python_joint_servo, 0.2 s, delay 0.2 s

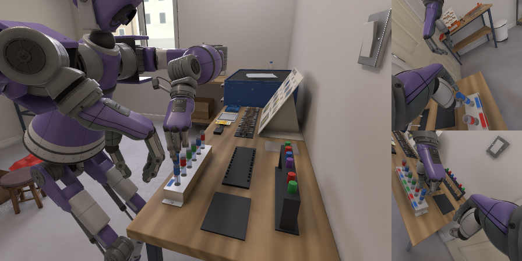R joints 97 102 -61 138 -88 54 -171, 376 -286 984, 0 0 -100, 87 50 0, 19, tips 15 30 125, 21 64 125, 4 64 125, -12 64 122. L joints 120 20 -93 118 73 -53 27, 377 -122 935, 0 -1 -100, -23 97 -1, 12, tips 15 -27 124, 15 -65 126, 7 -44 65, -10 -42 58. Torso joints 379. Base. Camera 588 -564 1190, -31 88 -37, 95 32 -2
right.servo_j([1.700, 1.772, -1.066, 2.404, -1.533, 0.948, -2.979])
right.gripper.move(0.019)
right.move_thumb(0.015, 0.030, 0.125)
right.move_index(0.021, 0.064, 0.125)
right.move_middle(0.004, 0.064, 0.125)
right.move_ring(-0.012, 0.064, 0.122)
left.servo_j([2.102, 0.354, -1.616, 2.065, 1.271, -0.931, 0.473])
left.gripper.move(0.012)
left.move_thumb(0.015, -0.027, 0.124)
left.move_index(0.015, -0.065, 0.126)
left.move_middle(0.007, -0.044, 0.065)
left.move_ring(-0.010, -0.042, 0.058)
torso.move(0.379)
base.move(0.000, 0.000, 0.000)

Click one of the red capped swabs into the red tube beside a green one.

right.servo_j([1.698, 1.772, -1.068, 2.404, -1.535, 0.945, -2.979])
right.move_thumb(0.015, 0.029, 0.125)
left.servo_j([2.151, 0.348, -1.596, 1.873, 1.310, -0.963, 0.518])
left.gripper.move(0.014)
left.move_thumb(0.015, -0.026, 0.124)
left.move_index(0.015, -0.067, 0.126)
left.move_middle(0.007, -0.044, 0.071)
left.move_ring(-0.010, -0.040, 0.065)
